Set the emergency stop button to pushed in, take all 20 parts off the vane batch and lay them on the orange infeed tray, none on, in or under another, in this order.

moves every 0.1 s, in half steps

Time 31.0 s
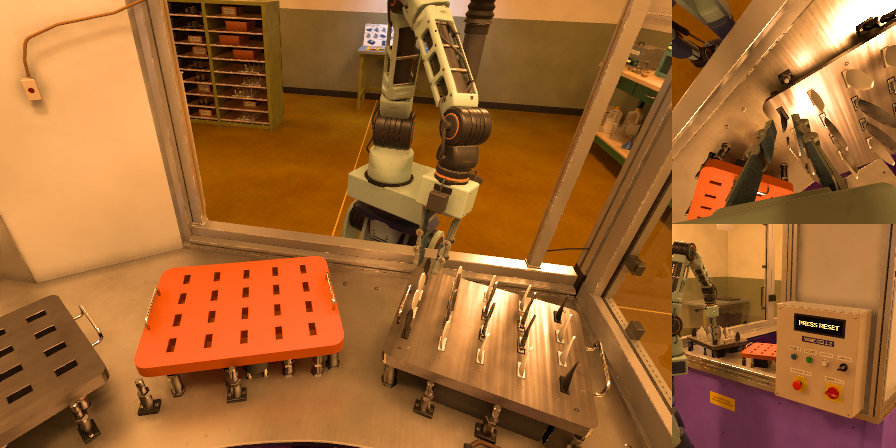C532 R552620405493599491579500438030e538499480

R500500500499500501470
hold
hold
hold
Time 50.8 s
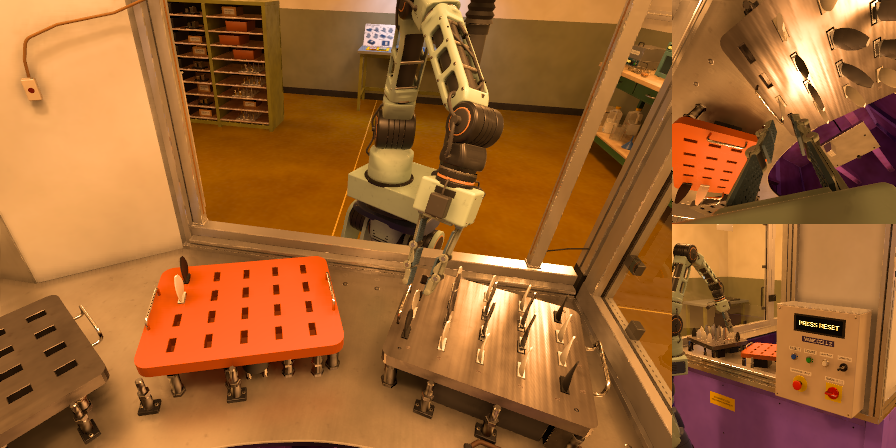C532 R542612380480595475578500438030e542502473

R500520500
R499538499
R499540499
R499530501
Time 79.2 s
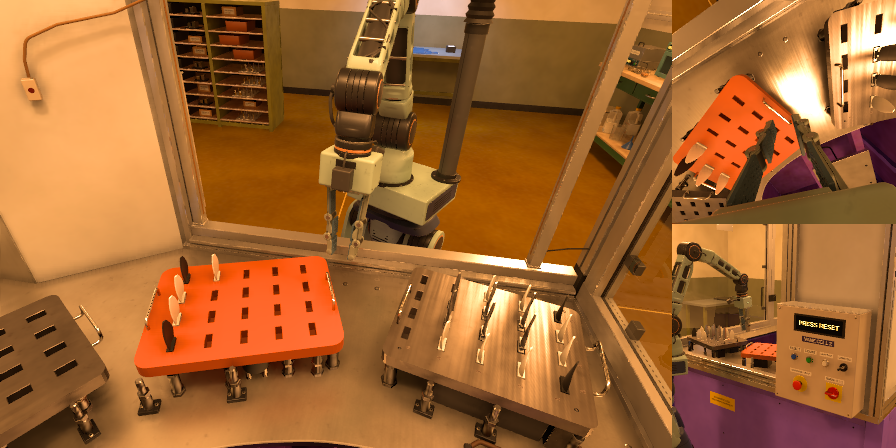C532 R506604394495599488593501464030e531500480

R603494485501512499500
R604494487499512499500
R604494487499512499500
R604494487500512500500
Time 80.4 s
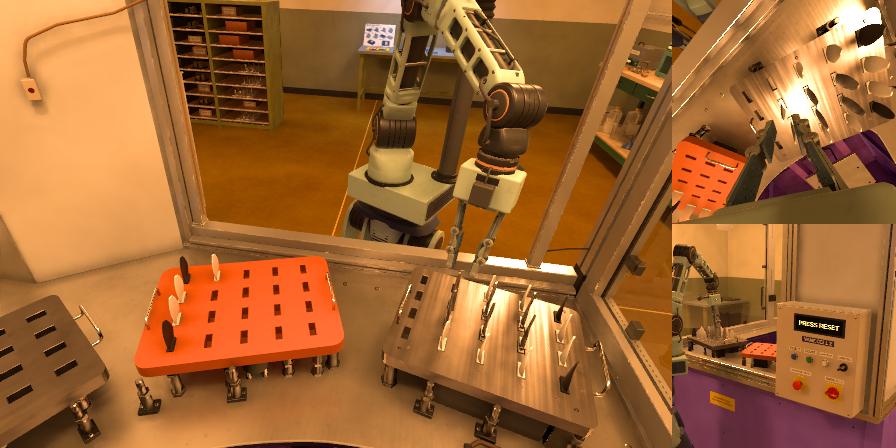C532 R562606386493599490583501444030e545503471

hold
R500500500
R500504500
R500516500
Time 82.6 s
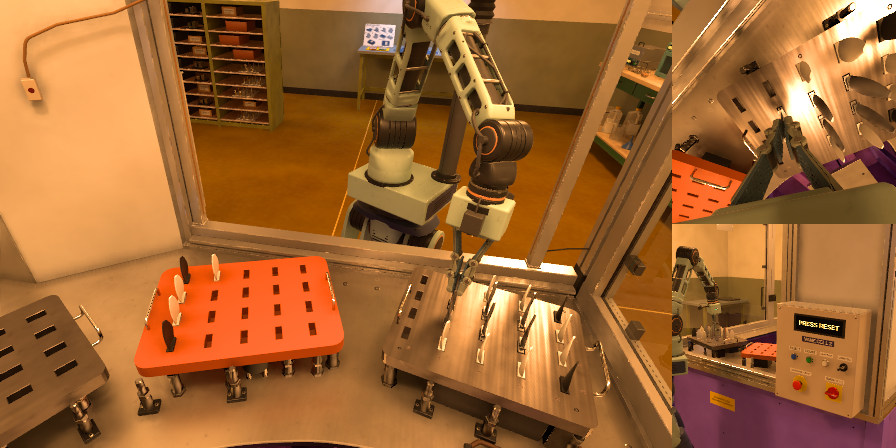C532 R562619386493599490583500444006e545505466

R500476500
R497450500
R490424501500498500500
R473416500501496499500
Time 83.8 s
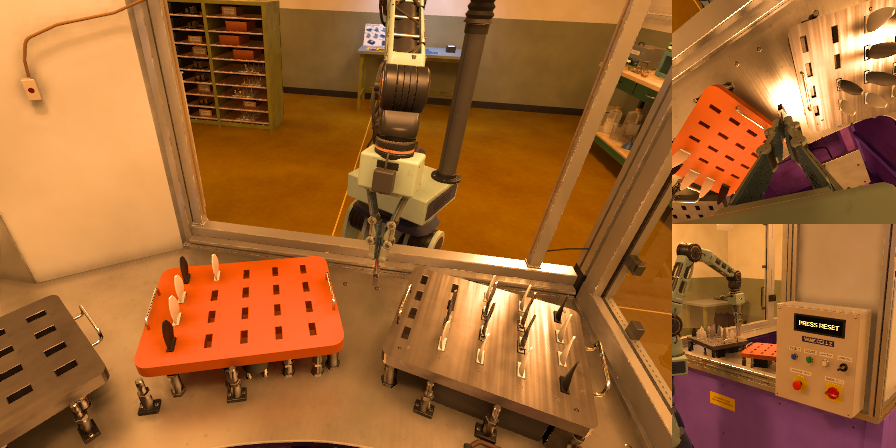C532 R519601387496599489593500462006e533501477

R391502502499486501500
R392502503500486500500
R391500502501484501500
R391500502500484503500
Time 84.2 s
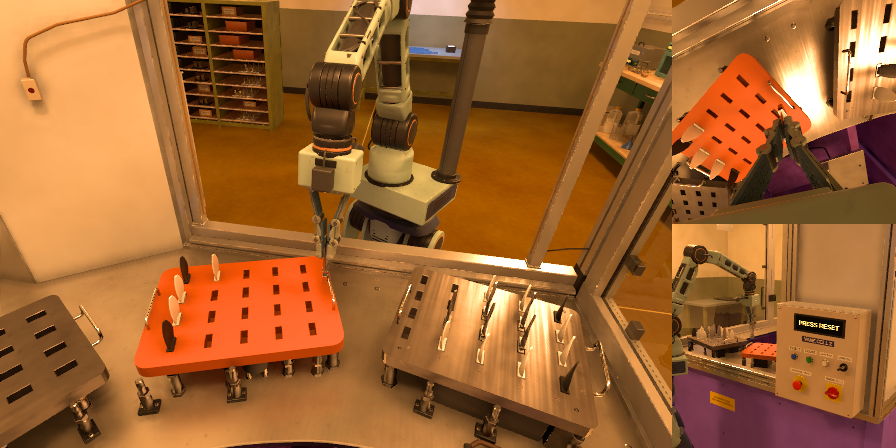C532 R495601387497599489596500473006e524503474

R392502501499486501500
R392502501500486500500
R391502502500486500500
R390502500499486501500
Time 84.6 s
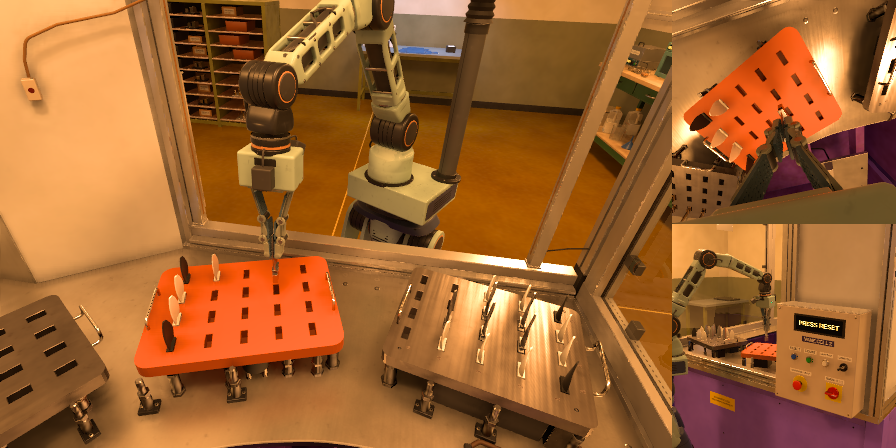C532 R471602387499599489599499484006e513509470

R391504502499486501500
R394510502500486503500
R406528501500486503500
R422542501499488501500
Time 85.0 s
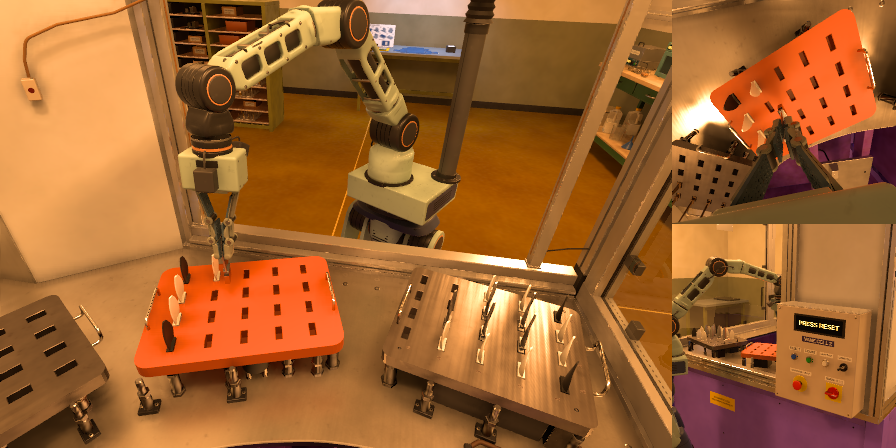C532 R448605388499599488600500495006e500518465

R453542499
R482532501
R499516501
R500504500
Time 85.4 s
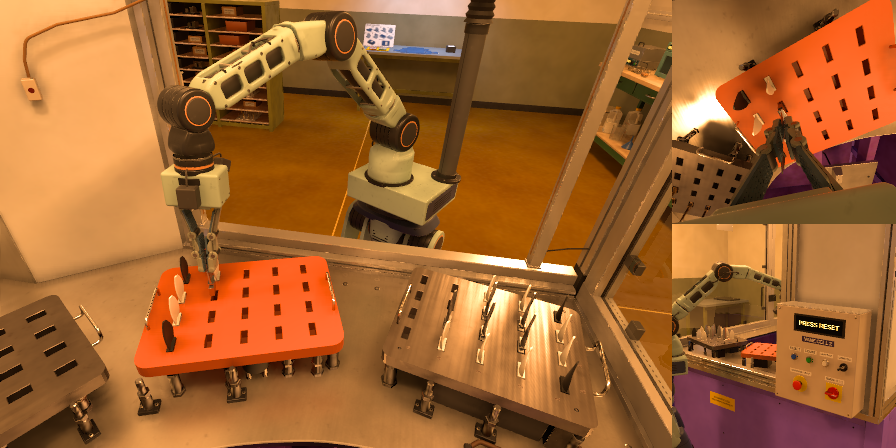C532 R441612388500599488600500498006e495522464

hold
hold
R503500500
hold
R504502502
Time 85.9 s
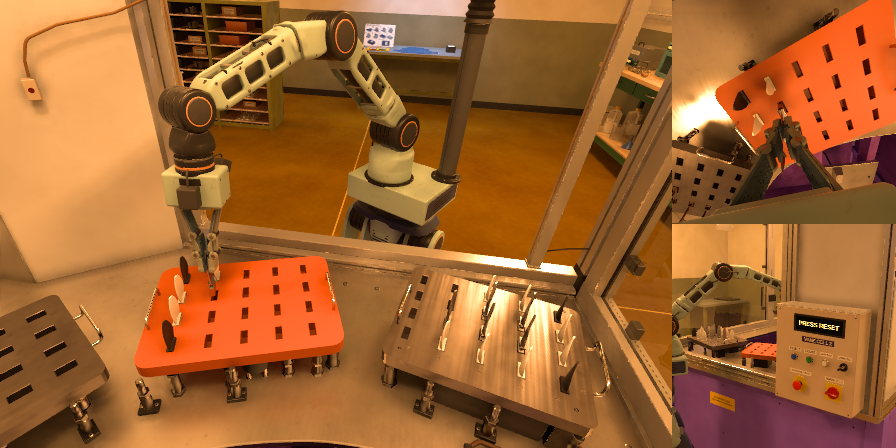C532 R441612388499599488600500498006e495522464

R504508502
R501510501
R500510500501498499500
R500510500
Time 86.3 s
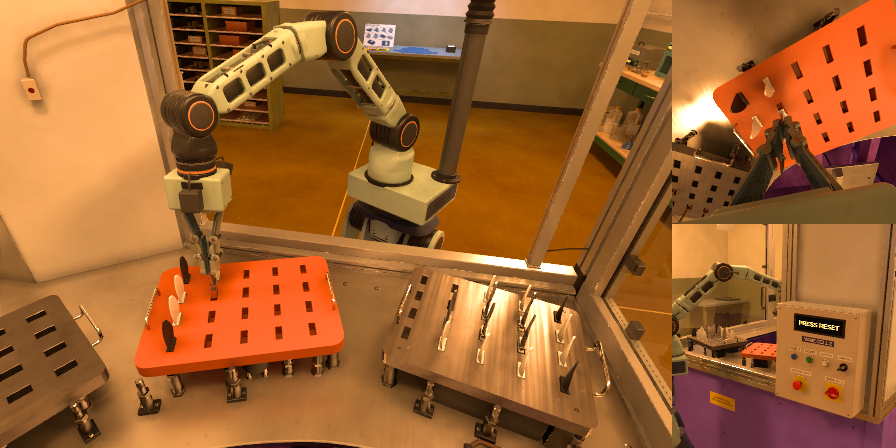C532 R442614388499599488600500498006e495522464

R499512499500500500500
R500500500500500500500
hold
hold
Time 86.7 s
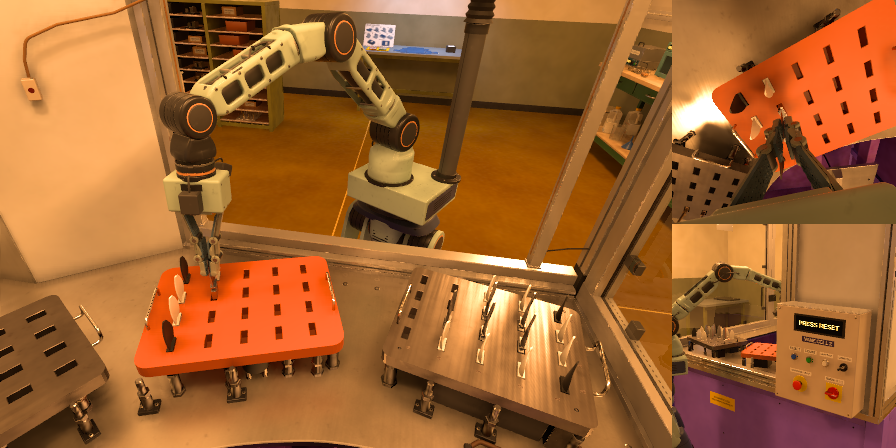C532 R442614388500599488600500499006e495523463

hold
hold
hold
R499492499
R499488499
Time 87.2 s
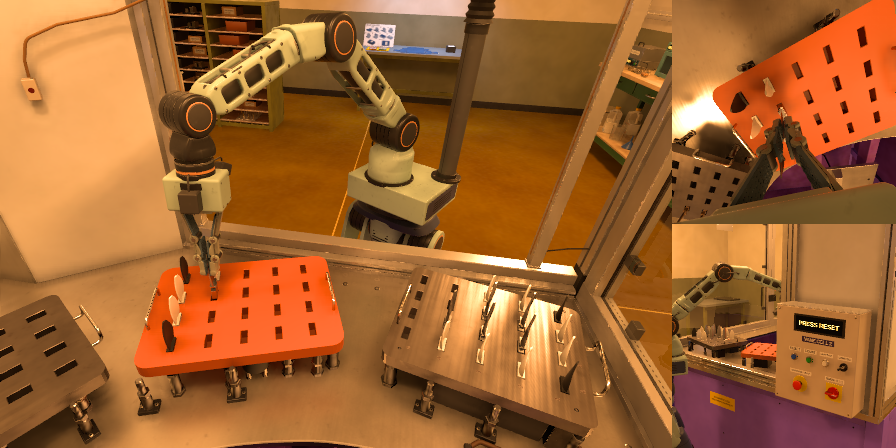C532 R442614388500599488600500499006e495523463

R500490500
hold
hold
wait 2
R497502500499502501500
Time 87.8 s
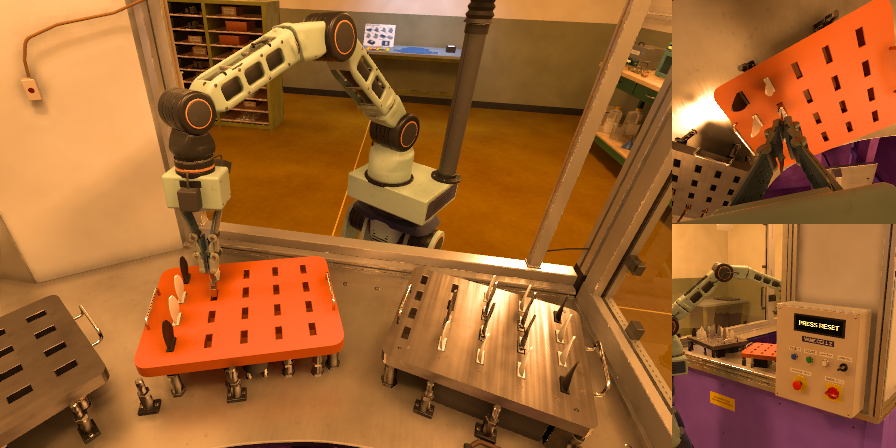C532 R442613388500599488600500499006e495523463

R497504500
R499508499
R500510500
R500512500
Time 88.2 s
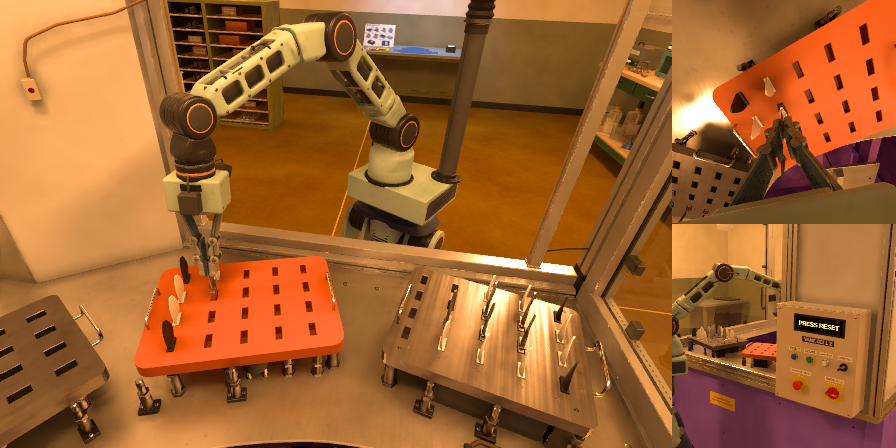C532 R441615388499599488600500498006e495523463

R500510500
R500510500
R500510500
R500510500
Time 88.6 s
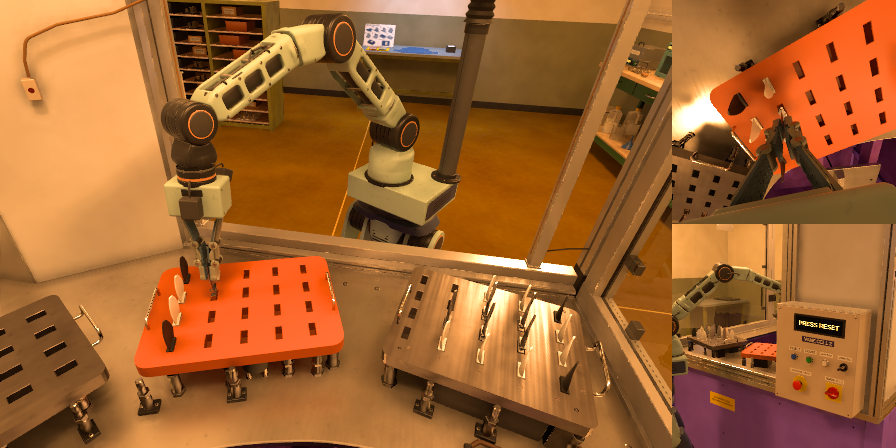C532 R441617388499599488600500498006e495523463

R500510500
R500510500
R500508500
R500506500501500499524
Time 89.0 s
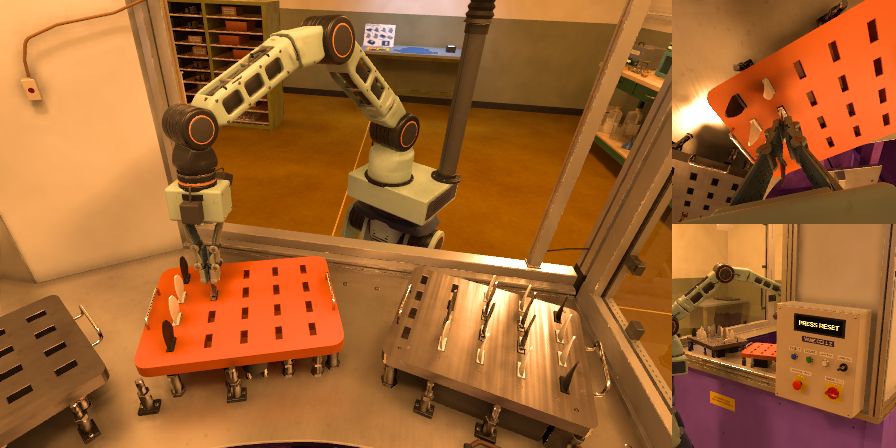C532 R441619388500599488600500498006e494524463

hold
R500500500500500500500
hold
hold
hold
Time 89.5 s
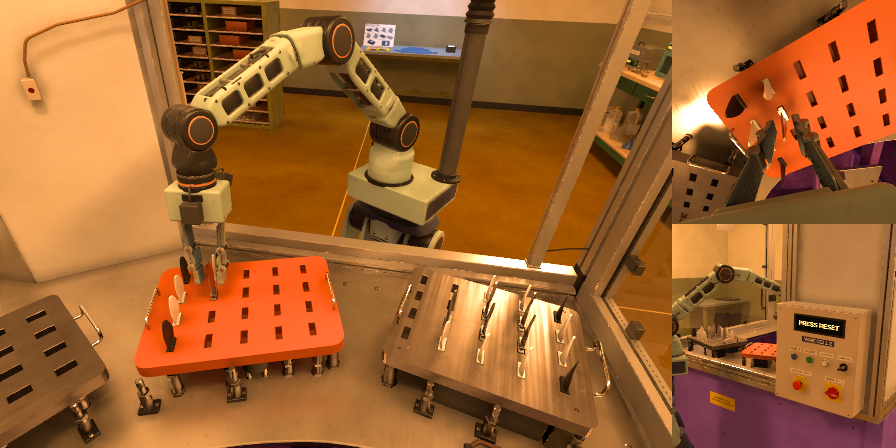C532 R441619388500599488600500498030e494524462

hold
hold
R501480501
R503454500
R510430499
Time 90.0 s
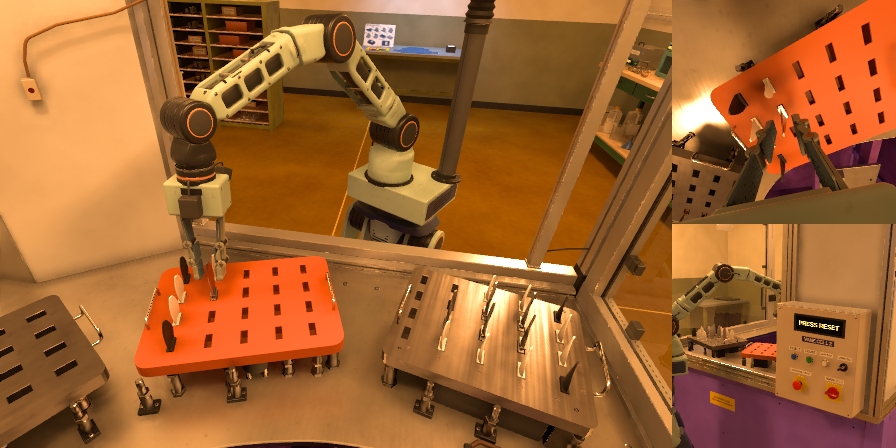C532 R441615388500599488600500498030e495523463

R524420497500504500500
R556440493500508500500
R585466490500512500500
R600488488500514500500
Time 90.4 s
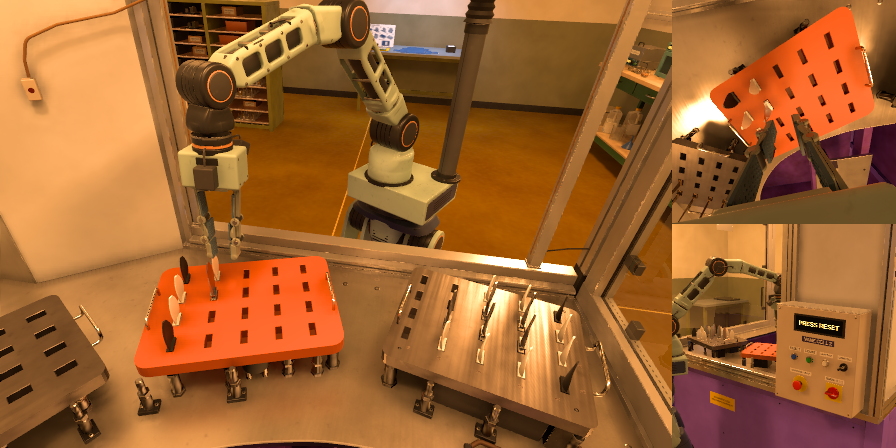C532 R450602387499599488600500493030e503515466

R601496486500514500500
R603500488501514499500
R603500488501514499500
R604500487501514499500
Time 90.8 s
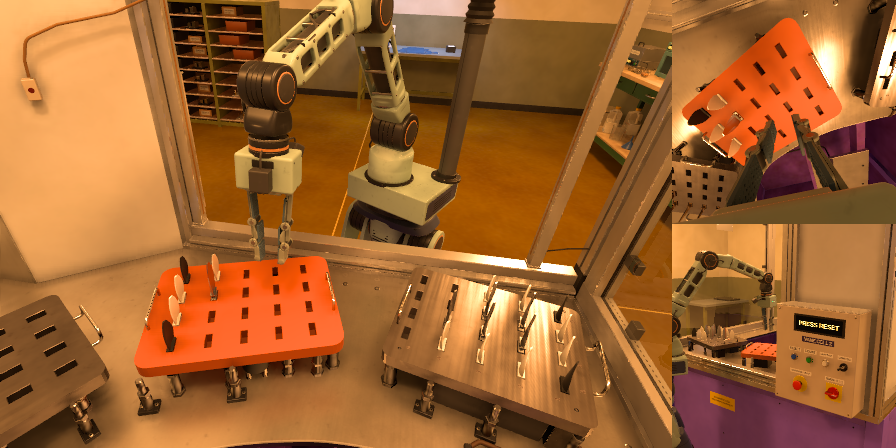C532 R476601384497599488598500481030e515509469

R603500488500514500500
R600500488500516500500
R603500488501516499500
R605500488500514497500
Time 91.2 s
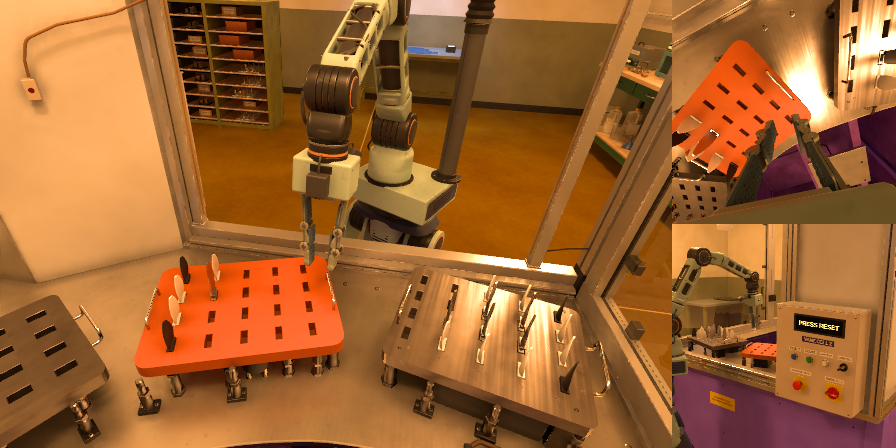C532 R496601381496599489596501471030e525505470

R601500486499514499500
R601500486500514500500
R604500487500514500500
R603500488500514500500
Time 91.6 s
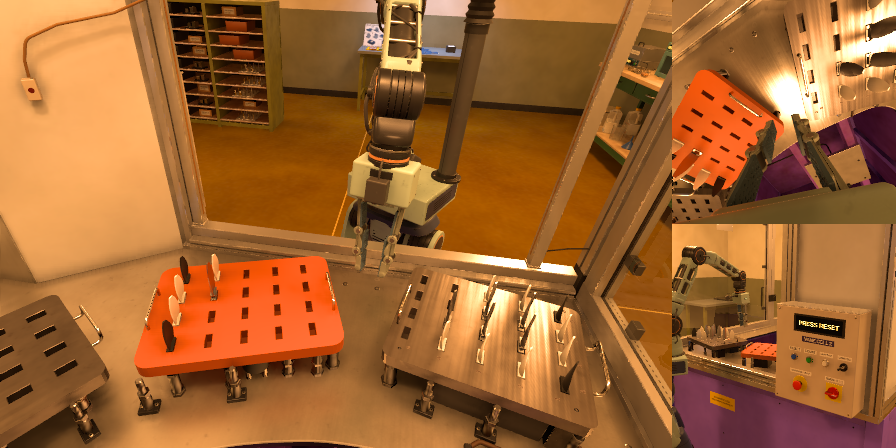C532 R522601378495599489591500459030e533504469

R603500488500514500500
R603500485500514497500
R601502486500514497500
R593508489500514500500
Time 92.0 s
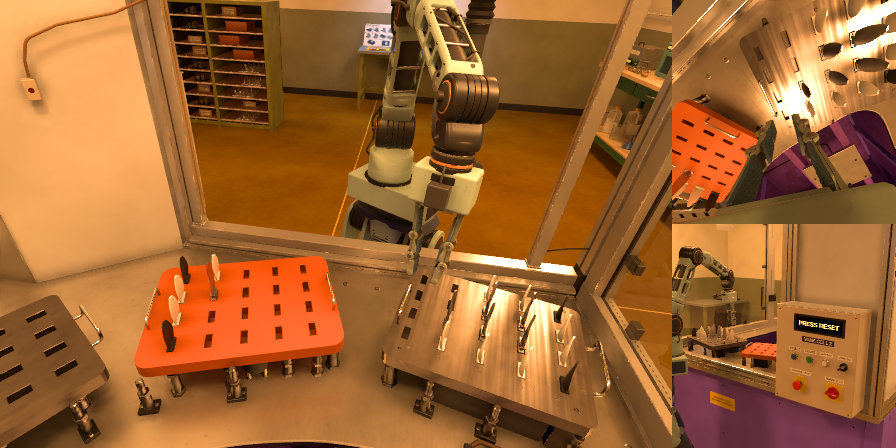C532 R544601375494599490586500449030e540505466

R581514491500512500500
R554518491
R526522496500502500500
R510514499499502499500
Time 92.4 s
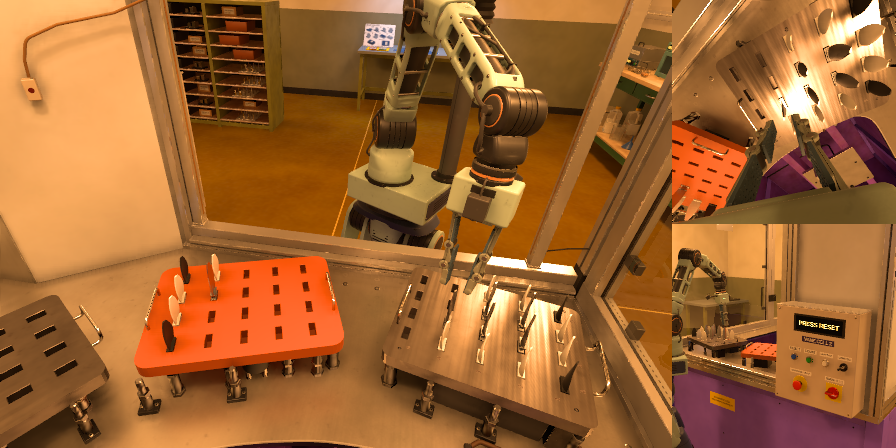C532 R557605374493599491583501444030e545508462

hold
hold
hold
R497518500
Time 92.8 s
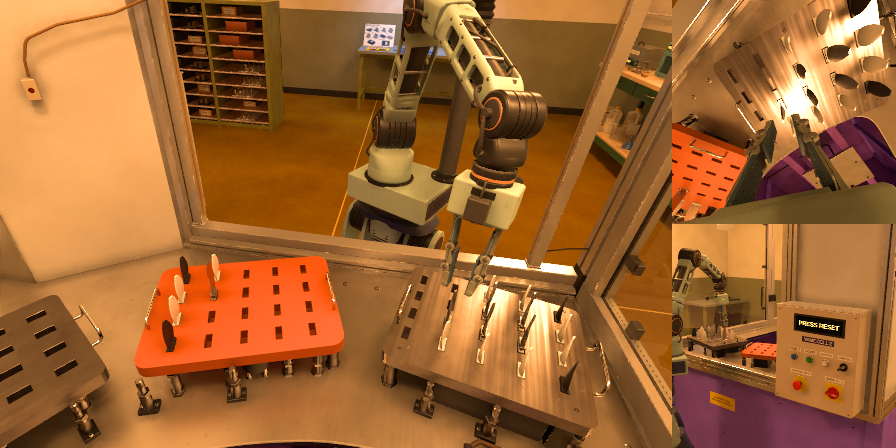C532 R557606374493599490583500444030e545508462

R497536500
R499550499
R500554500
R500542500
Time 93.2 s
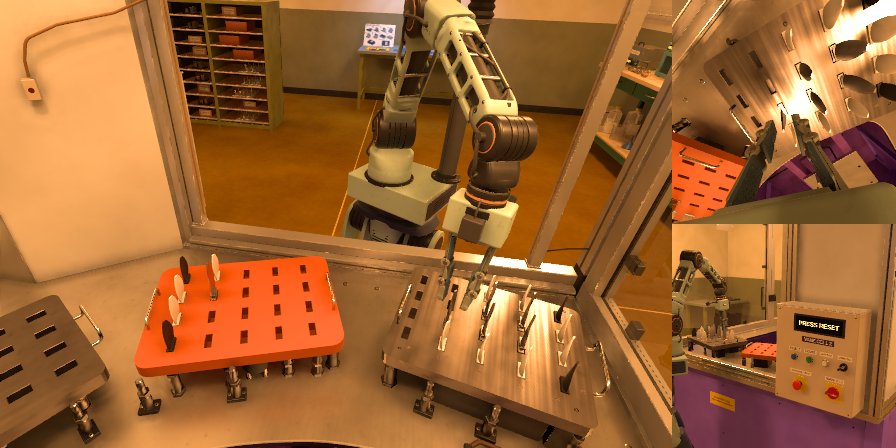C532 R557616374493599490583500444030e545510459

R500528500
R500512500
R500504500
hold
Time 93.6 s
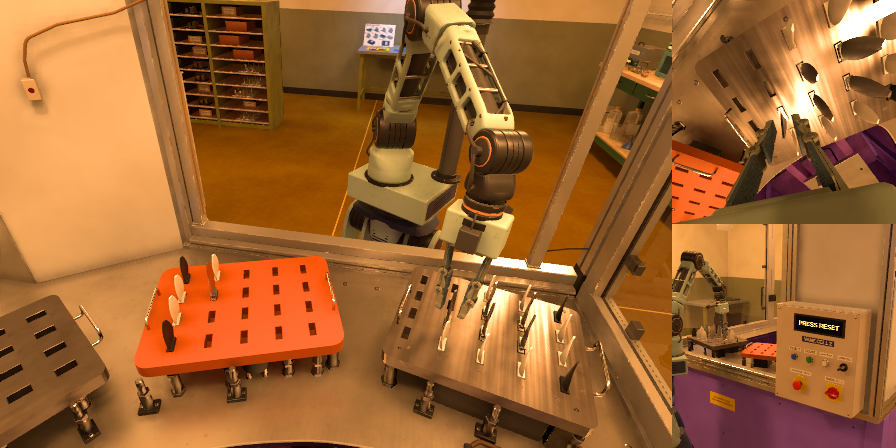C532 R557619374494599490583500444030e545510458

R500500500500500500470
hold
hold
hold
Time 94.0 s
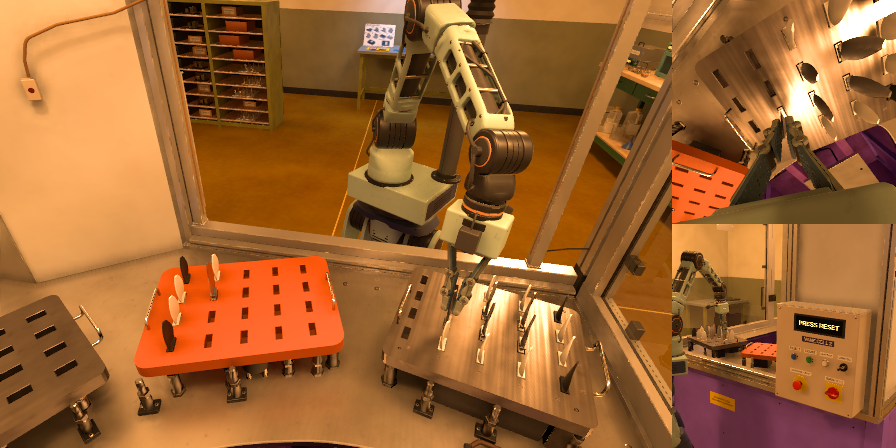C532 R557619374494599490583500444006e545510458

hold
hold
hold
hold
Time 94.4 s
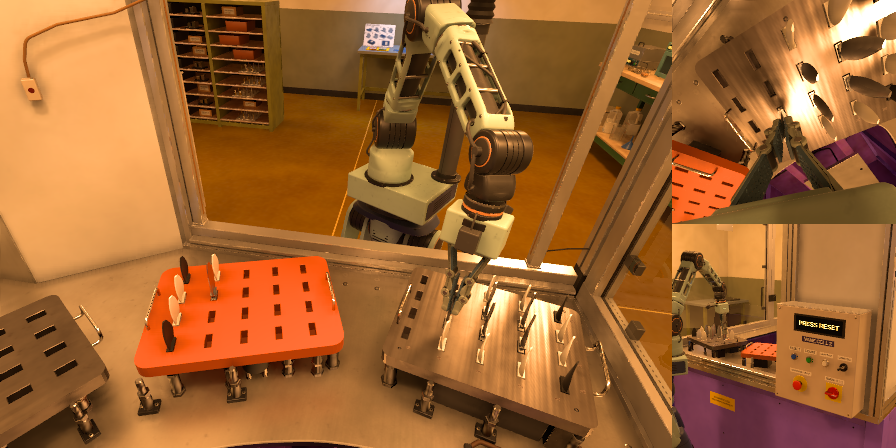C532 R557619374494599490583500444006e545510458

R500478500
R499454501
R493428501500498500500
R479418500
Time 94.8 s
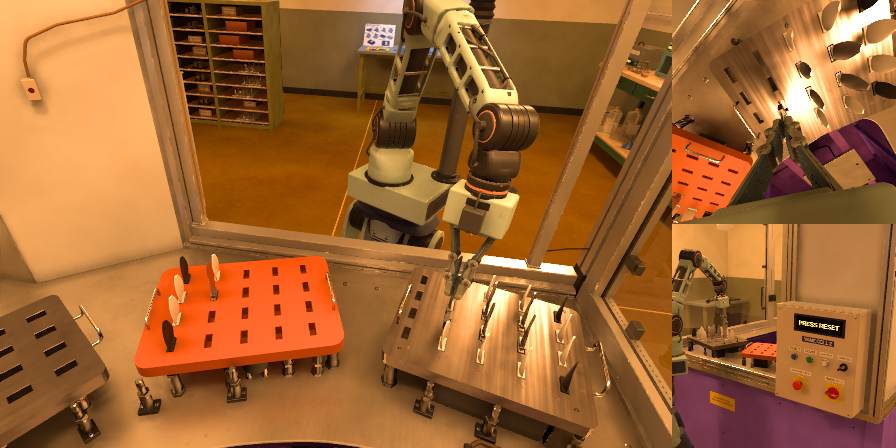C532 R556608374494599490583500445006e545508461

R448436499500492500500
R416464500500488500500
R398486501500486500500
R397498499501484501500
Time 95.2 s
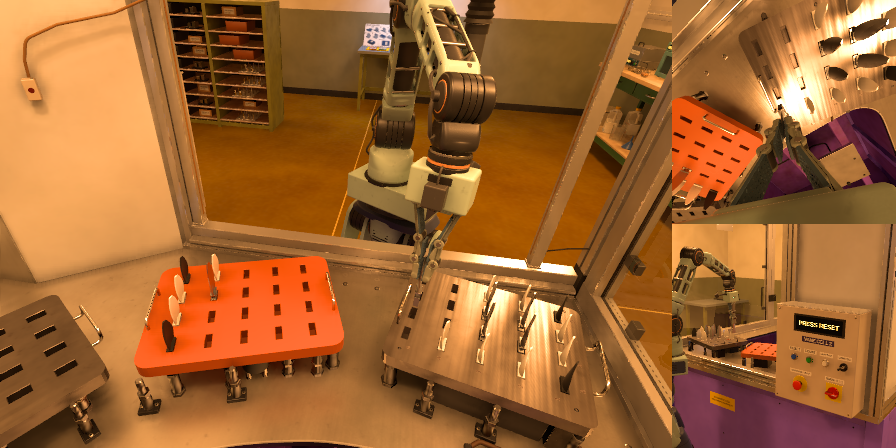C532 R537601374495599489588500453006e539506466

R397502499501484501500
R397502499500486500500
R395502501500486500500
R395500501500484500500
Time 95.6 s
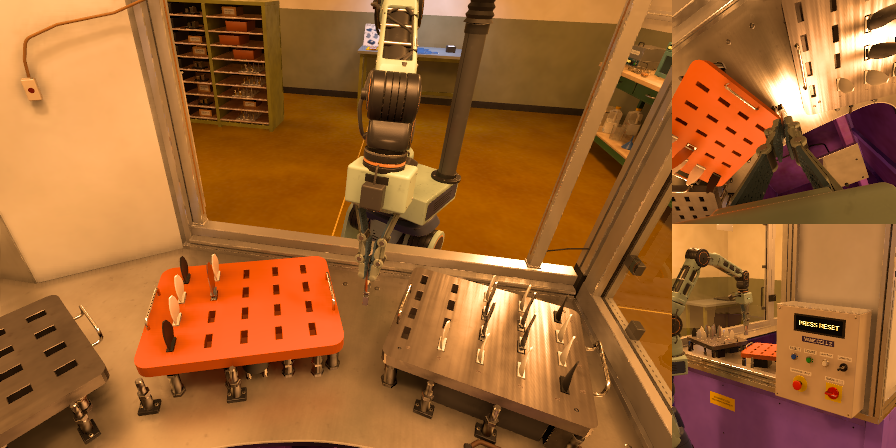C532 R514601374496599489593500463006e530507465

R397500499500484503500
R397500499500486503500
R398502501500486500500
R395502501500484500500
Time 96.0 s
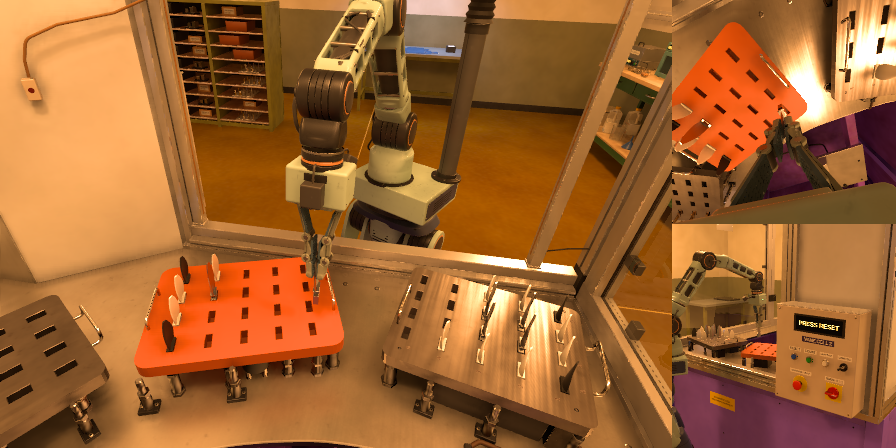C532 R491601374497599489597500475006e521510463

R395502501499484501500
R398500501499486501500
R397500499500486500500
R397502499500486500500
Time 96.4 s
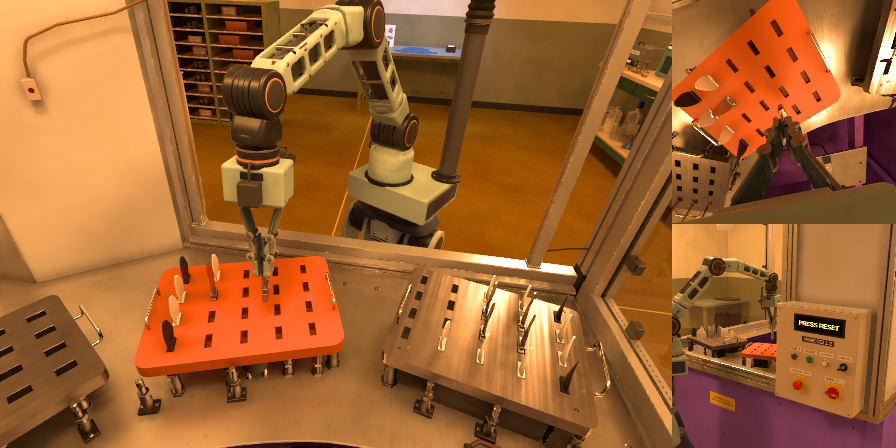C532 R468602374499599488599499486006e510516460

R397508499499484501500
R400512499500484503500
R412528499500488503500
R434542498499492501500
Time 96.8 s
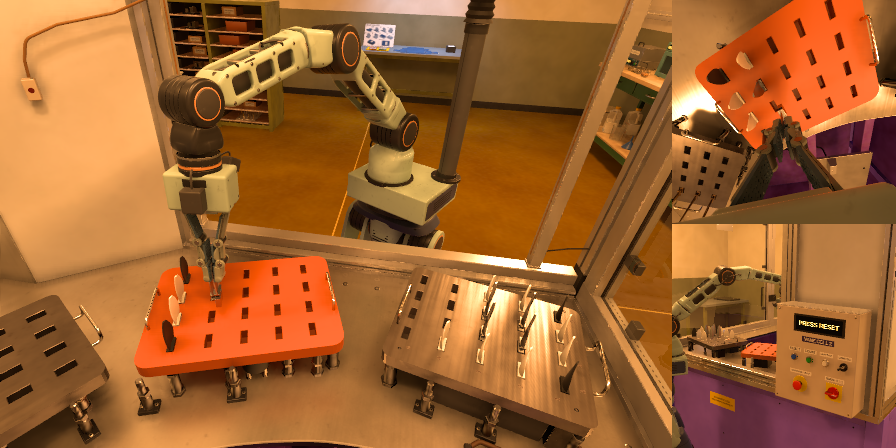C532 R447607374500599488600500496006e497527456

R460540501499494501500
R484530501
R497516500
hold
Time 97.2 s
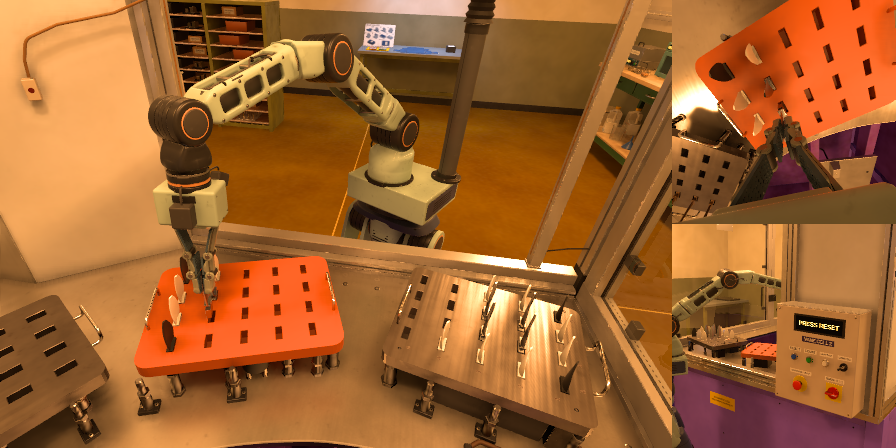C532 R444612374499599488600501498006e494531455

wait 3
R503500500
R503502500
R503504500501502499500
R501508501
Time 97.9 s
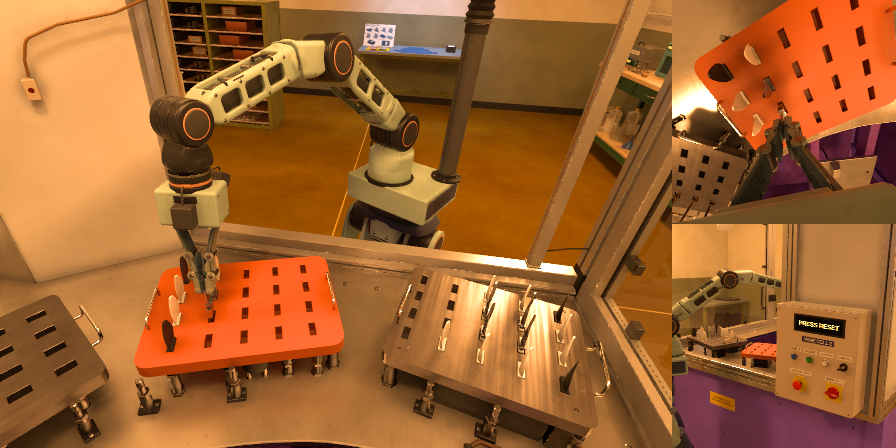C532 R444612374500599488600500498006e494531454

R500510500500500500500
R500510500
R500510500
R500512500
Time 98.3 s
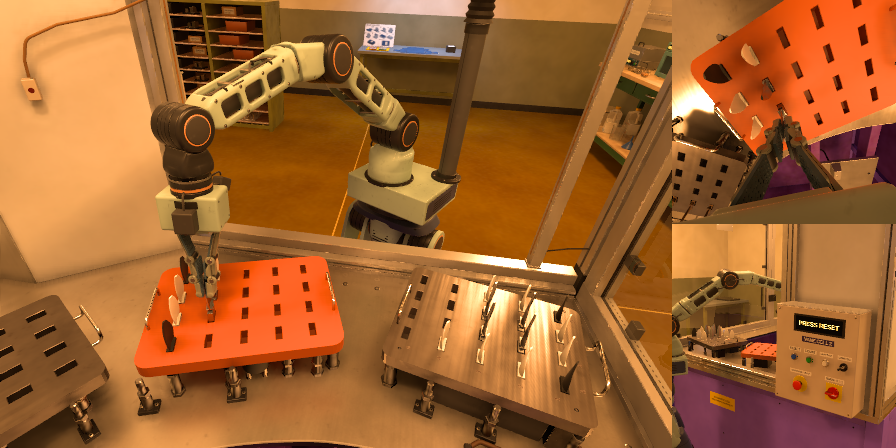C532 R444615374500599488600500498006e494532454

R500512500
R500510500
R500510500
R500510500
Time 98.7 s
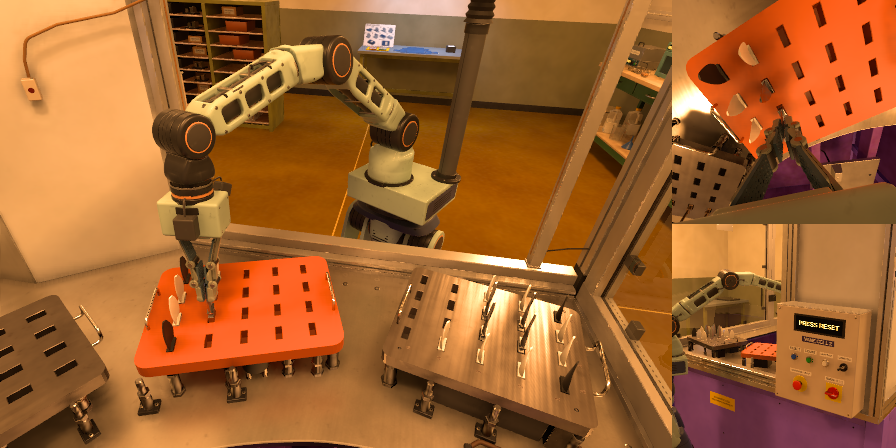C532 R444617374500599488600500498006e493532454

R500510500
R500508500
R500508500500500500524
hold
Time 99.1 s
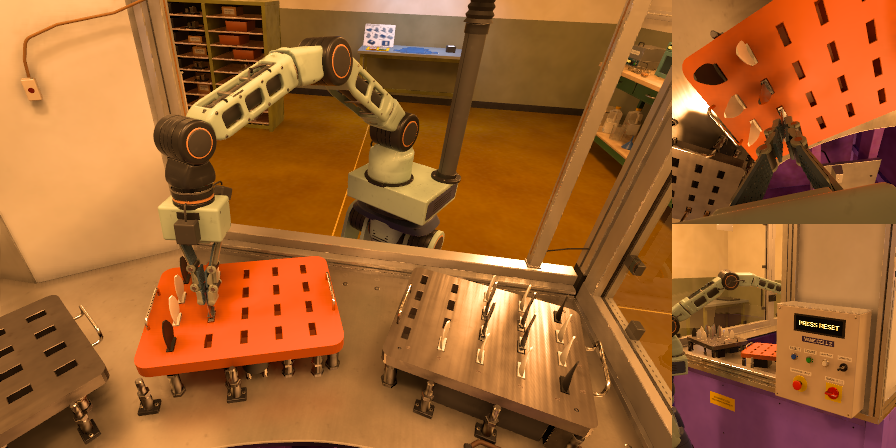C532 R444619374499599488600500498009e493533454

hold
hold
hold
hold
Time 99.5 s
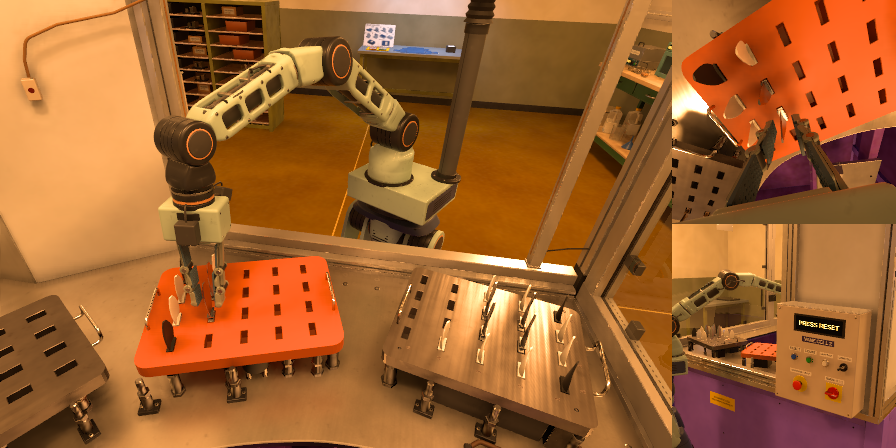C532 R444620374499599488600500498030e493533454

R501478501
R503452500
R513428499500502500500
R529420496500506500500
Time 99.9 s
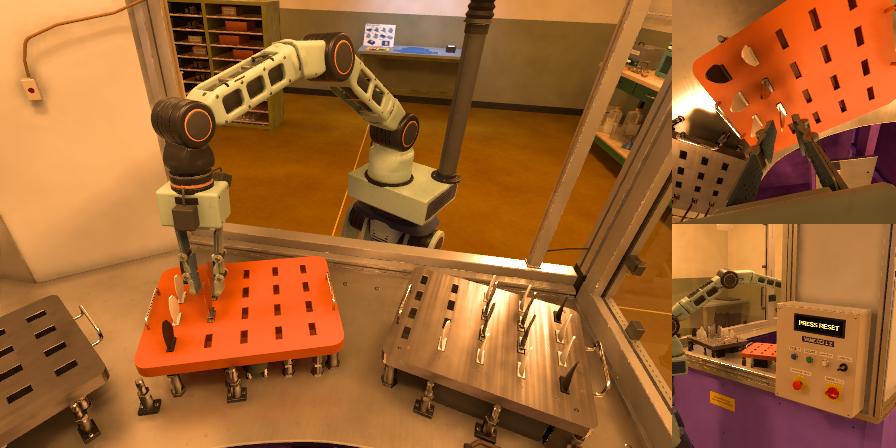C532 R445610374499599488600500497030e495530455

R560442494497510500500
R588474490496514501500
R605496488496518501500
R607504487497518500500
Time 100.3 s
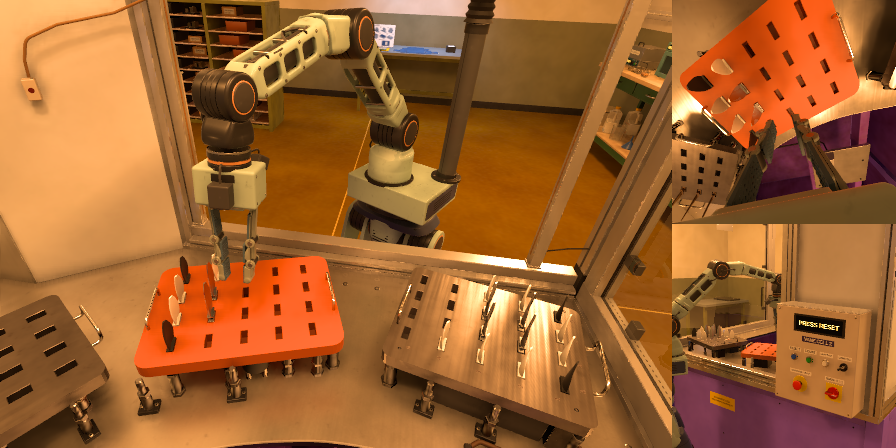C532 R463603372497599485599501487030e506519459

R605506488497518500500
R603506488497518503500
R605506488496518501500
R605506488497518500500
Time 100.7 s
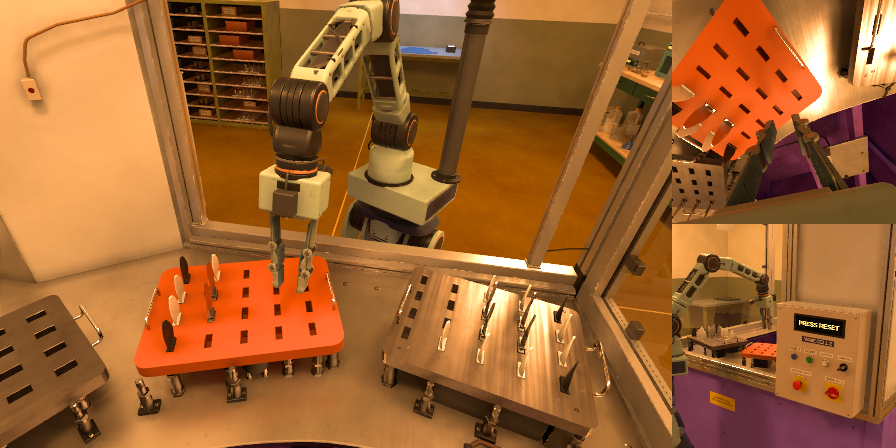C532 R483604369494598484597502475030e519512461

R605506488497518500500
R607508487496518501500
R605506488496518501500
R605506488497518500500
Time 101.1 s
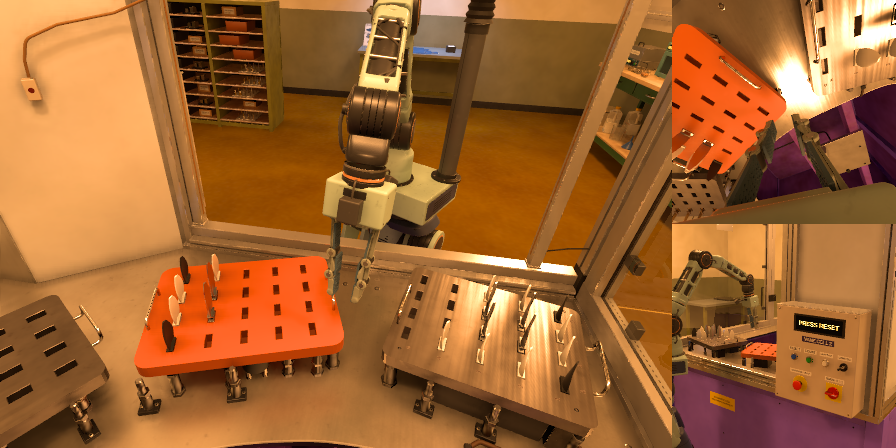C532 R510605366490598481591501460030e530509462

R605506488497518500500
R605506488496518501500
R603506488496518501500
R604508487496518501500
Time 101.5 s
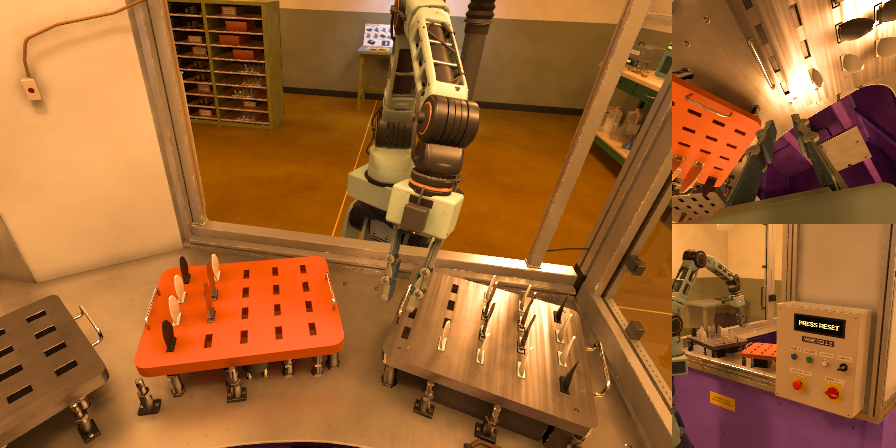C532 R533607364487597480585501447030e540509460

R597514488496516501500
R583518490497514500500
R554522494497508500500
R530524497499504499500
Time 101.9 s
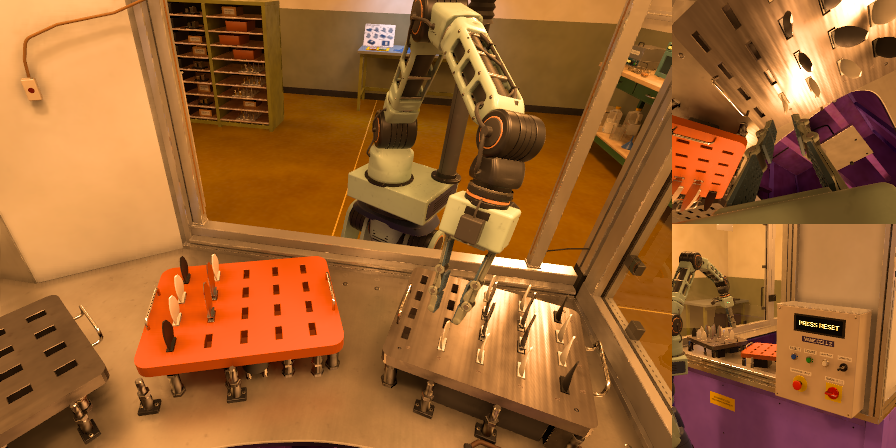C532 R550610362484597480579500439030e549511457

R510514499
R501504499500500500500
hold
hold
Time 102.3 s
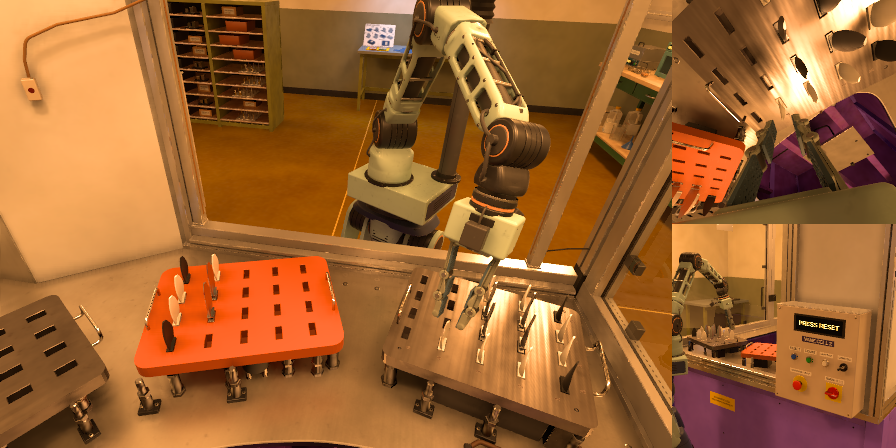C532 R552612361484597480579500438030e549512456

R499518501
R499538501
R499540501
R500530500
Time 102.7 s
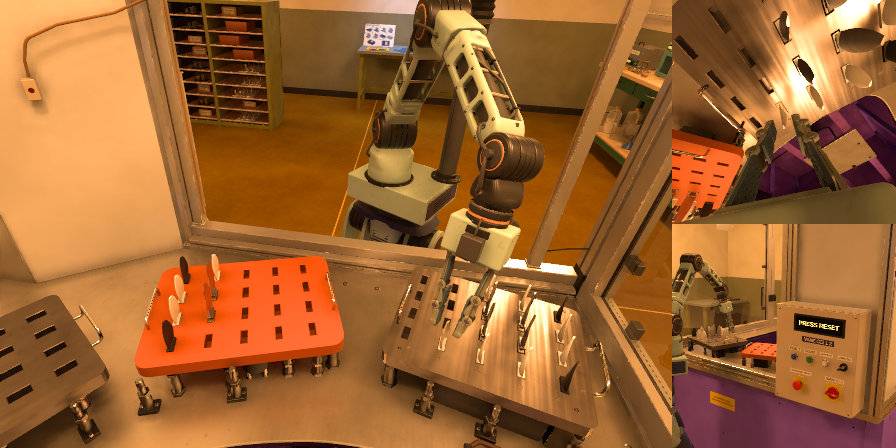C532 R552618362484597480579500438030e550513454

R500516500
hold
hold
R500500500500500500470
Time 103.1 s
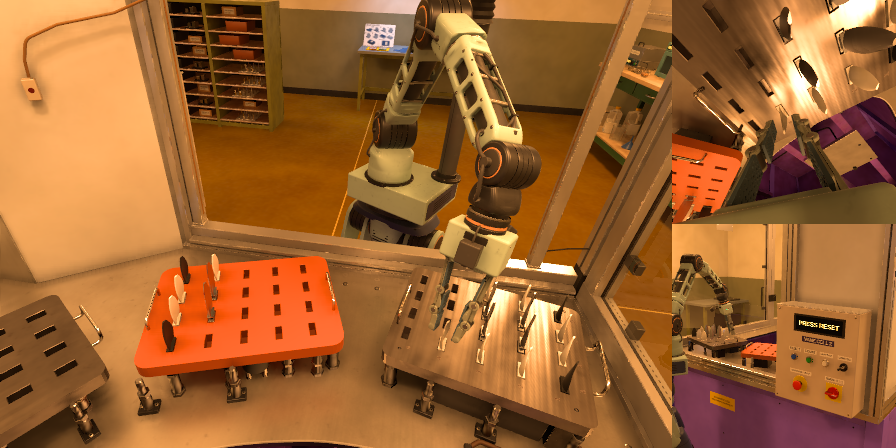C532 R552621362484597480579500438030e550514454

hold
hold
hold
hold
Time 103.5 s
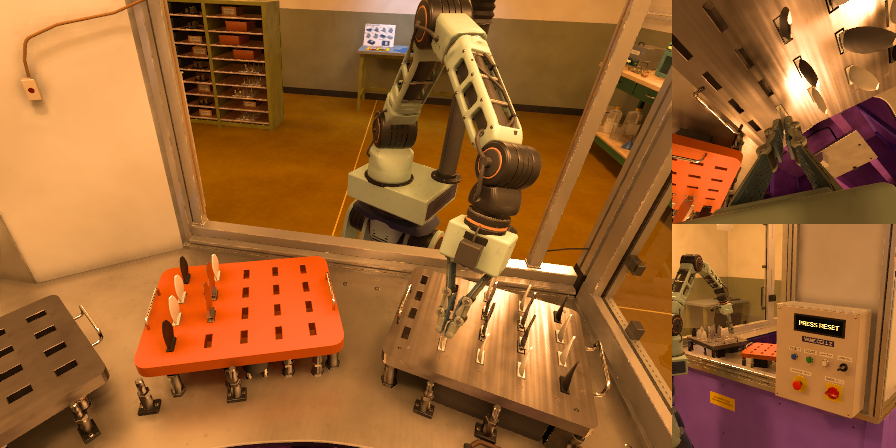C532 R552621362484597480579500438005e550514454

hold
hold
hold
R500476500
